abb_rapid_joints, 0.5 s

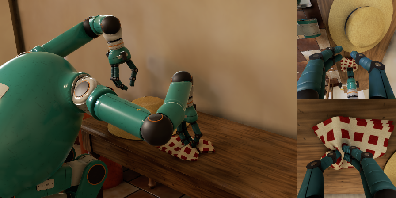R joints 1 81 55 132 -92 96 124, 412 -421 492, 8 1 -100, 0 100 1, 1, tips 0 -21 145, 12 -3 145, -12 -3 145. L joints 156 28 -65 108 -77 93 108, 387 -132 661, 10 -16 -98, 98 -13 12, 19, tips 0 19 145, 12 -17 147, -12 -17 147. Torso joints 24. Camera -741 -1545 1243, 62 71 -34, 73 -68 -8
T_ROB_R: MoveAbsJ [0.6,80.8,55.0,131.7,-92.2,95.8,124.2], vmax, fine, tool0;
T_ROB_R: g_MoveTo 1.0;
T_ROB_R: Set_thumb [0.0,-20.7,144.6];
T_ROB_R: Set_index [11.5,-2.7,145.1];
T_ROB_R: Set_middle [-11.5,-2.6,145.1];
T_ROB_L: MoveAbsJ [155.8,28.0,-65.4,108.0,-76.5,93.3,108.4], vmax, fine, tool0;
T_ROB_L: g_MoveTo 19.4;
T_ROB_L: Set_thumb [0.0,19.0,145.2];
T_ROB_L: Set_index [11.5,-17.5,146.8];
T_ROB_L: Set_middle [-11.5,-17.5,146.8];
Set_torso [23.7];

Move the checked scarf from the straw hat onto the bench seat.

T_ROB_R: MoveAbsJ [0.6,80.6,55.0,131.7,-92.1,95.8,124.1], vmax, fine, tool0;
T_ROB_R: g_MoveTo 19.1;
T_ROB_R: Set_thumb [0.0,-22.6,145.5];
T_ROB_R: Set_index [11.5,14.8,146.1];
T_ROB_R: Set_middle [-11.5,18.9,147.1];
T_ROB_L: g_MoveTo 20.0;
T_ROB_L: Set_thumb [0.0,19.3,145.3];
T_ROB_L: Set_index [11.5,-17.9,146.9];
T_ROB_L: Set_middle [-11.5,-17.9,146.9];
